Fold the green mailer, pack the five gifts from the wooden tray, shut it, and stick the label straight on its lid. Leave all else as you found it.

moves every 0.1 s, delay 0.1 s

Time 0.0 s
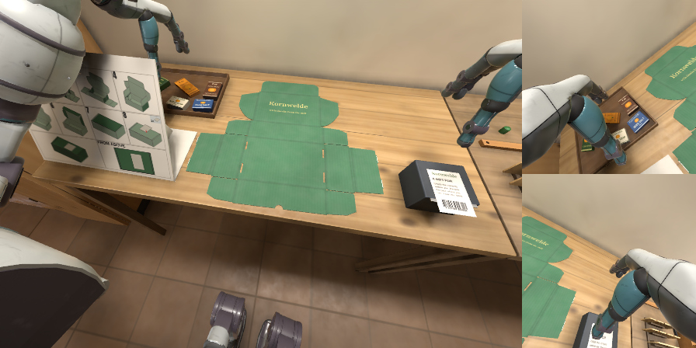C559 R600568327500600501532499595119t521487652i530630654m506630655e655568223 L436576390500600500468500405119t521513652i530370654m506370654e356583300 E518559

hold
R500498500e501496499 L500498500
R500492500e502487497 L500492500e498490499
R500485500e503477496 L500484500e496481499
R500478499e503471496 L499477500e496474499
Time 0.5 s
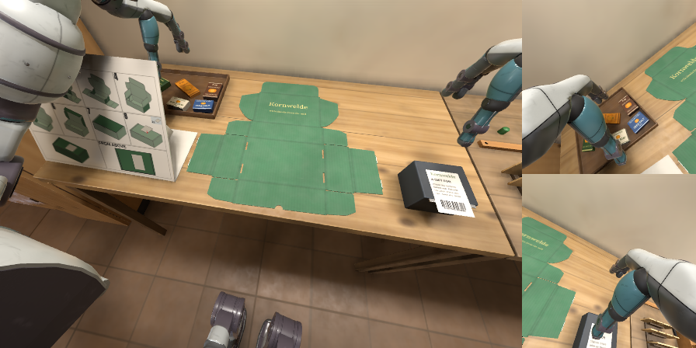C559 R600567327500600500532500595119t521487652i530630654m506630655e656566222 L436575390500600500468500405119t521513652i530370654m506370654e356582300 E518559

R500473499501500500500e502469497 L500473500e497473500
R500471500e501469498 L500471500501500500500e498472500
R500472500e501471498 L500473500e499474500
R500477500e500474498 L500478500e499477498
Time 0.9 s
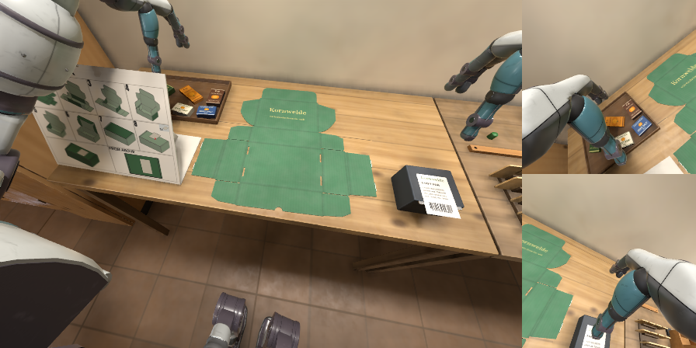C559 R600565329500600501532499595119t521487652i530630654m506630655e658562224 L436573393500600501468501405119t521513652i530370654m506370654e356580303 E518559

R500478500e500475497 L500479500e499477498
R500478500e500474497 L500478500e499477498
R500477500e500474497 L500476500e499476499
R500478500e499475497 L501477500e500477498
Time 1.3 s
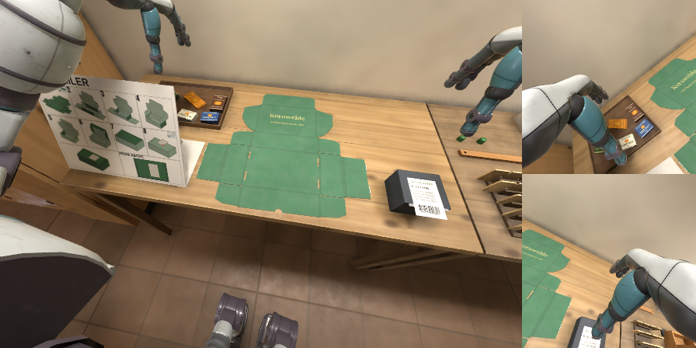C559 R601565332500600501532499595119t521487652i530630654m506630655e658561225 L437573395500600501468501405119t521513652i530370654m506370654e357580305 E518559

R500477500e499473496 L501477500e500475498
R500476500e499471495 L500477500e499474496
R500477500e499471494 L499477500e499474496
R500479500e499472494 L500478500e499475496
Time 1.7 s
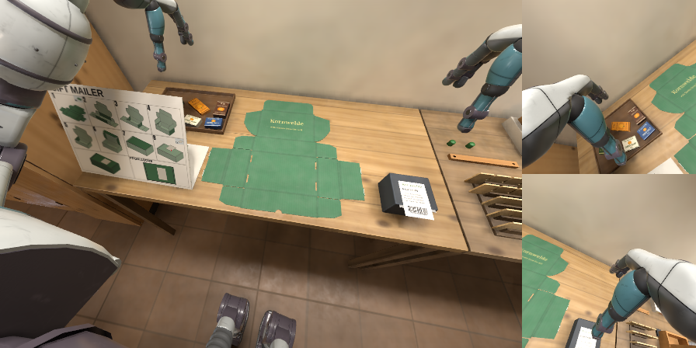C559 R602567335500600501532499595119t521487652i530630654m506630655e659561227 L438575398500600501468501405119t521513652i530370654m506370654e358580307 E518559

R500482500e498473493 L500482500e499476495
R500490500e498477492 L500490500e499480493
R500498500499500500500e499487494 L500499500499500500500e499489494
R500503500
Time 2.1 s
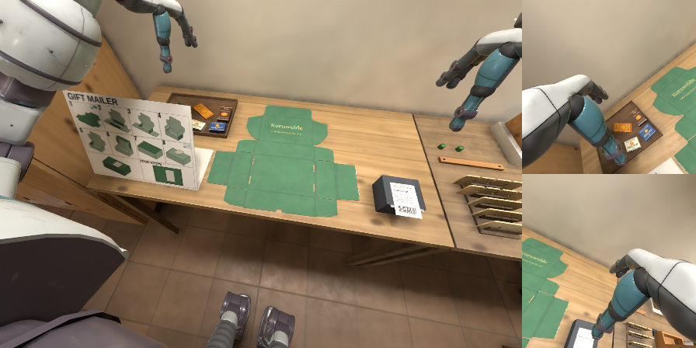C559 R604571339500600501532499595119t521487652i530630654m506630655e660561229 L440579402500600501468501405119t521513652i530370654m506370654e359582309 E518559

L500503500
hold
hold
hold
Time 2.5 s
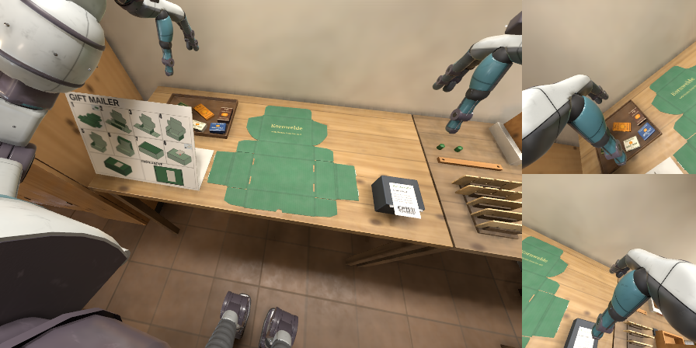C559 R604572339500600500532500595119t521487652i530630654m506630655e659561228 L440580402500600500468500405119t521513652i530370654m506370654e359582309 E518559

B498500501
B490498503
R500499500 L500499500 B478496507
B464494511
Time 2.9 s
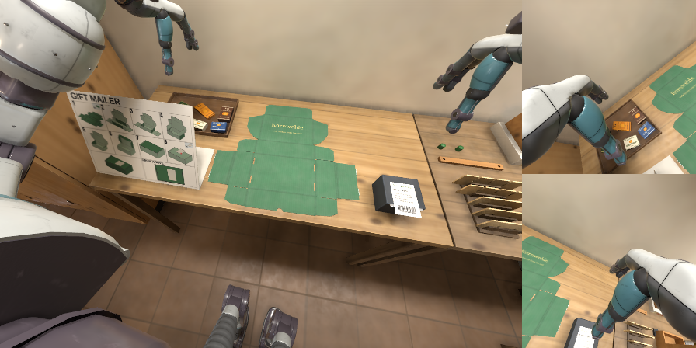C560 R604572339500600500532500595119t521487652i530630654m506630655e659561227 L440581402500600499468499405119t521513652i530370654m506370654e358582307 E518559

B452492515
B442490518
B436489520
B434488521
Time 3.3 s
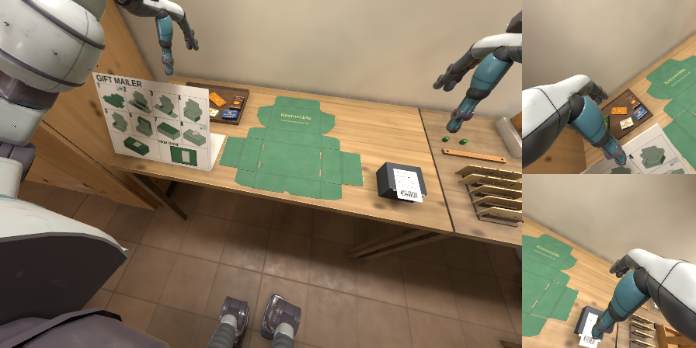C559 R604572339500600500532500595119t521487652i530630654m506630655e660561229 L440580402500600500468500405119t521513652i530370654m506370654e359582309 E518559

B435488520
B439489519
B446491517
B455492515
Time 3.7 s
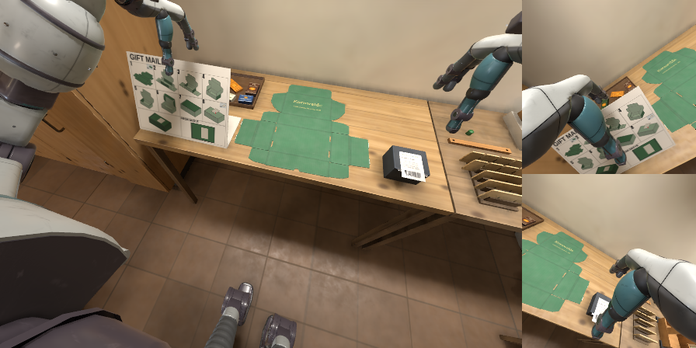C559 R604571339500600500532499595119t521487652i530630654m506630655e660561230 L440579402500600501468501405119t521513652i530370654m506370654e359582310 E518559

B467494511
B480497506
hold
hold
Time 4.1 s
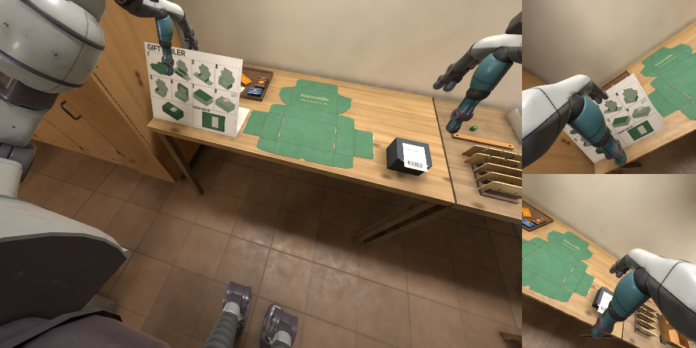C559 R604571339501600501532499595119t521487652i530630654m506630655e660562230 L440579402500600501468501405119t521514652i530370654m506370654e359582310 E518559

hold
hold
hold
hold
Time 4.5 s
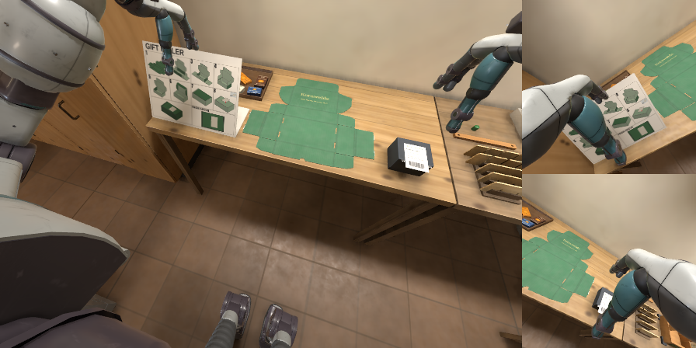C559 R604572339500600500532500595119t521487652i530630654m506630655e659561228 L440580402500600500468500405119t521514652i530370654m506370654e359582308 E518559

hold
hold
hold
hold
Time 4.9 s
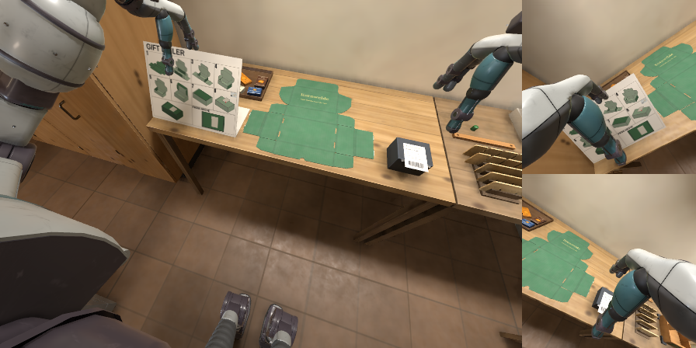C559 R604572339500600500532500595119t521487652i530630654m506630655e659561228 L440580402500600500468500405119t521514652i530370654m506370654e359582309 E518559

hold
hold
R499500500500501501500
R497501501500501503500
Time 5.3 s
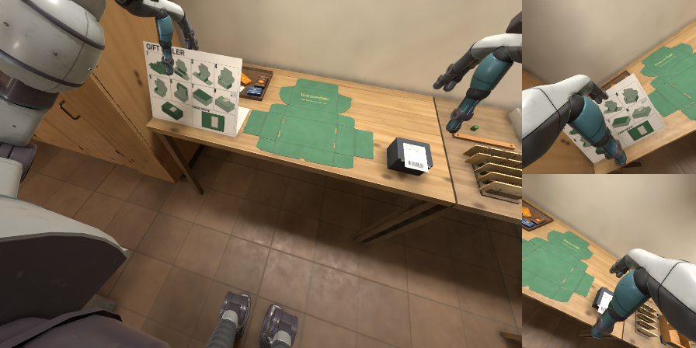C559 R604572339500600500532500595119t521487652i530630654m506630655e659561229 L440580402500600500468500405119t521514652i530370654m506370654e359582309 E518559

R495502501500502505500
R494501500500503507500
R492501500500504509500e500500498
R490501501500504511500e501499497
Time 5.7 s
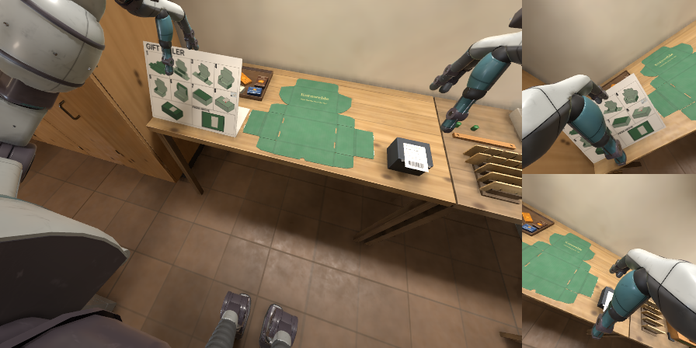C559 R601572339491600501536503593119t521487652i530630654m506630655e659562228 L440580402500600500468500405119t521514652i530370654m506370654e359582309 E518559

R489501501500505513500e500500498
R488500501499507514500e500502498
R486499501499508516500e500502497
R485498501498509518500e500502497
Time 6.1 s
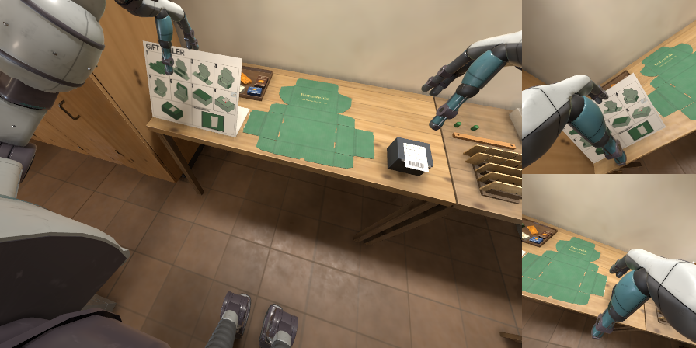C559 R595572340472596502542511590119t521487652i530630654m506630655e659562227 L440580402500600500468500405119t521514652i530370654m506370654e359582309 E518559

R484499501497509520500e500504496
R483495502497510522500e500504496
R482494502496512523500e500504496
R482492501495513525500e500504495
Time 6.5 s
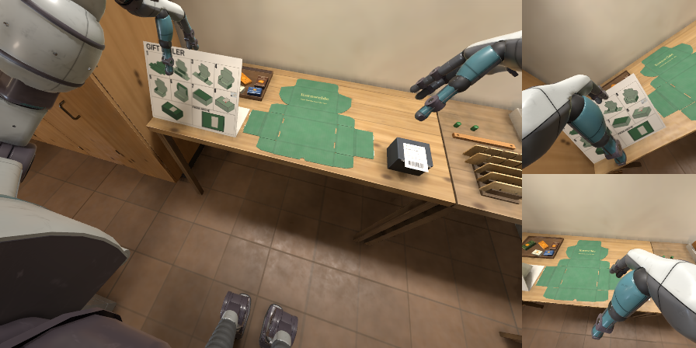C559 R587570341445583504549529582119t521487652i530630654m506630655e659564226 L440580402500600500468500405119t521514652i530370654m506370654e359582309 E518559

R483489502494514526500e500504495
R484488502492515528500e500504495
R485486502490515529500e500504495
R486483503489516530500e500504494
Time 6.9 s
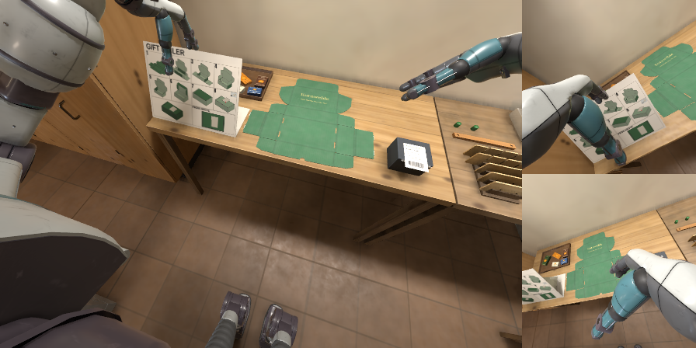C559 R579564342419558510548556568119t521486652i530630654m506630654e659565224 L440580402500600500468500405119t521514652i530370654m506370654e359582309 E518559

R488481504487517531500e500504494
R490479504485517533500e500504494
R493478504483517534500
R497476505482517534500
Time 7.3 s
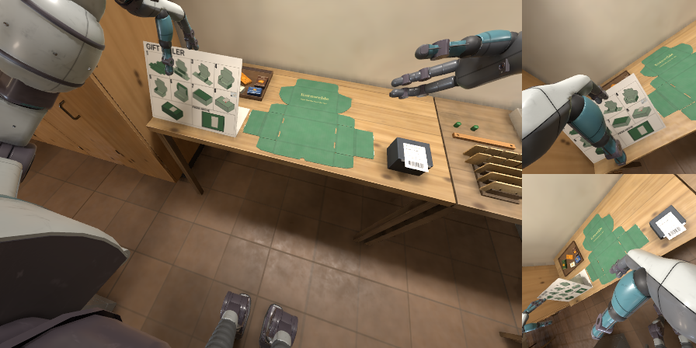C559 R574555344406525522533582547119t521486652i530630654m506630654e659567223 L440580402500600500468500405119t521514652i530370654m506370654e359582309 E518559

R500475506480517535500
R502475506478516536500
R505475506475515537500
R502480508475512540500e499506494
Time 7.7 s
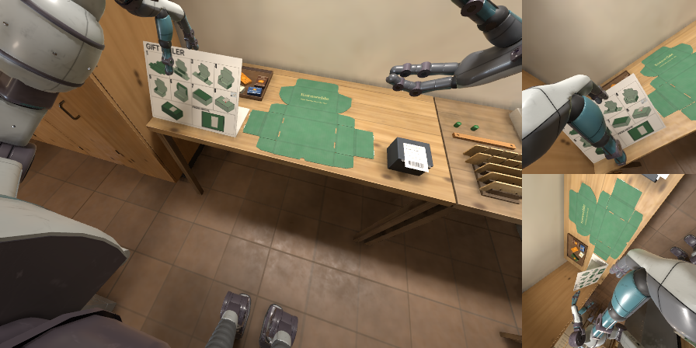C559 R574543347411487543494598516119t521486652i530630654m506630654e659569220 L440580402500600500468500405119t521514652i530370654m506370654e359582309 E518559

R490493511480506540500e496514497
R478512515488500537500e492524502
R474524519493500535500e488531505
R480528523494505534500e487532503
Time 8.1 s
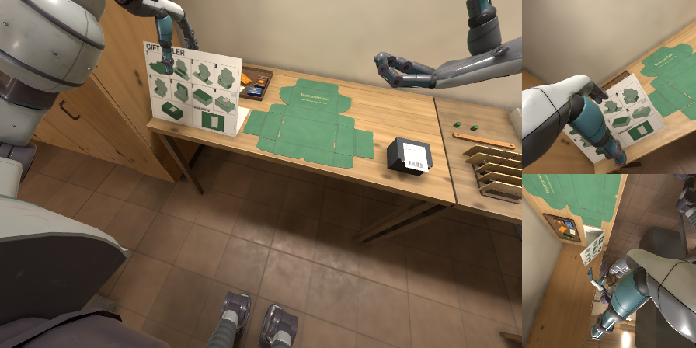C559 R569542354432453557439579493119t521486652i530630654m506630654e656577220 L440580402500600500468500405119t521514652i530370654m506370654e359582309 E518559

R492518522491511531500e491524498
R505503519488515527500e496512493
R515492515486517525500e500502490
R520490512484517524500
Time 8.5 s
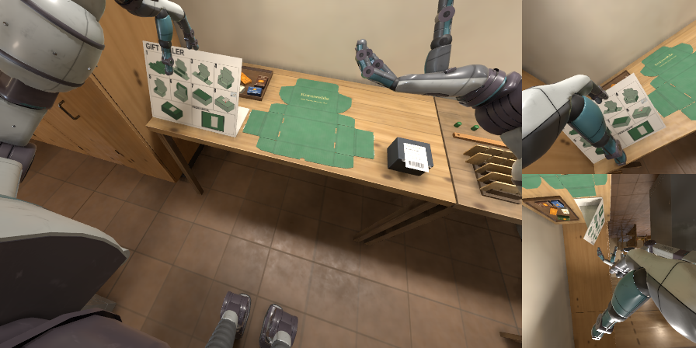C559 R571544363467442574412547498119t521486652i530630654m506630654e654584219 L440580402500600500468500405119t521514652i530370654m506370654e359582309 E518559

R522496510483517524500
R523501509483517523500
R524507507483516523500
R524512504482516523500
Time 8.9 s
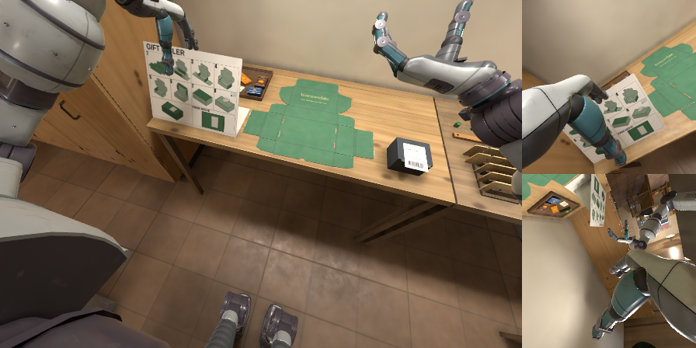C559 R583545367504457590402516512119t521486652i530630654m506630654e655583214 L440580402500600500468500405119t521514652i530370654m506370654e359582309 E518559

R523517501482515522500
R521522497482515521500
R520525494482515520500
R519528491482515519500e501498492
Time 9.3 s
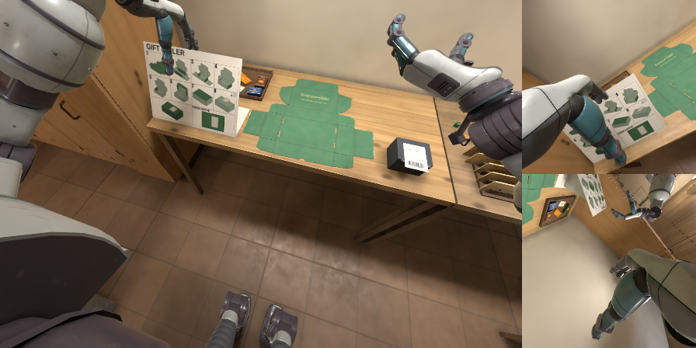C559 R593555367532486594405492531119t521486652i530630654m506630654e655582211 L440580402500600500468500405119t521514652i530370654m506370654e359582309 E518559

R518532489481515520500e501499493
R517539489478514524500e501500494
R517545490476513529500e500500496
R514547491477513533500e500500498
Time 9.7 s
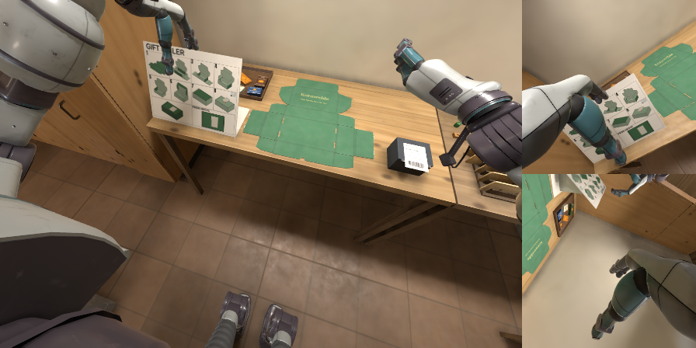C559 R601572362547527584420474554119t521486652i530630654m506630654e656581208 L440580402500600500468500405119t521514652i530370654m506370654e359582309 E518559

R511547489478513532500e499501499
R507543487479513530500e499501499
R503540485479512528500e500501499 L500500500
R500536484481512526500e500501500
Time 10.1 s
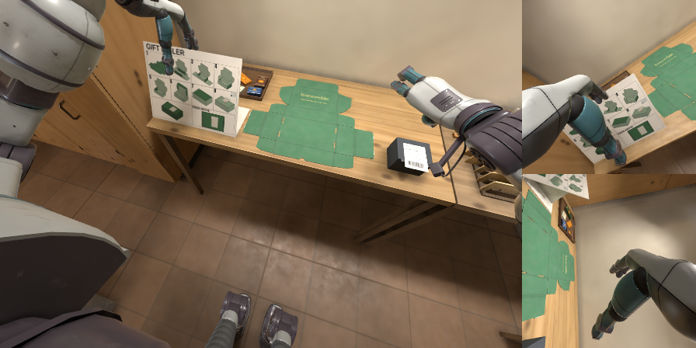C559 R604592356540568562446463575119t521486652i530630654m506630654e655582207 L440580402500600500468500405119t521514652i530370654m506370654e359582309 E518559

R499534483482512524500
R498529483483511521500
R496526483484510519500
R495522483485510517500
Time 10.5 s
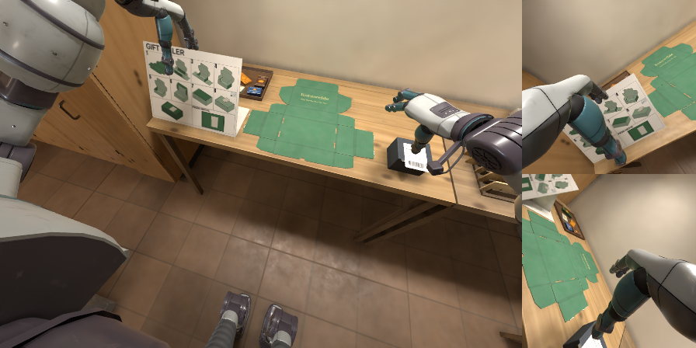C559 R602605348522590538470469590119t521486652i530630654m506630654e655583206 L440580402500600500468500405119t521514652i530370654m506370654e359582309 E518559

R495519483486509515500
R495516485488508513500
R495513487489507511500
R496511489491506509500
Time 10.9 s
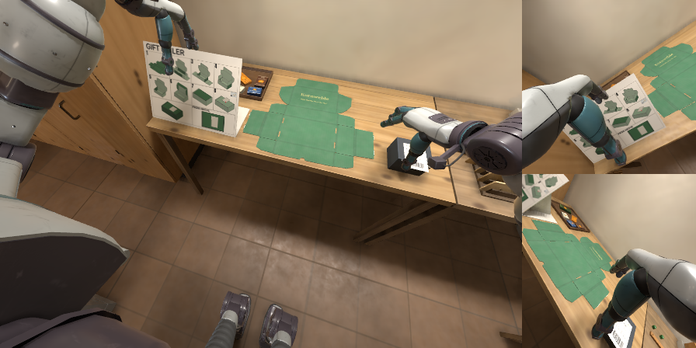C559 R600613341508598520486481597119t521486652i530630654m506630654e655584206 L440580402500600500468500405119t521514652i530370654m506370654e359582309 E518559

R497508491493505507500
R497507492494504505500e501497500
R498504494496502504500
R499502497497501502500
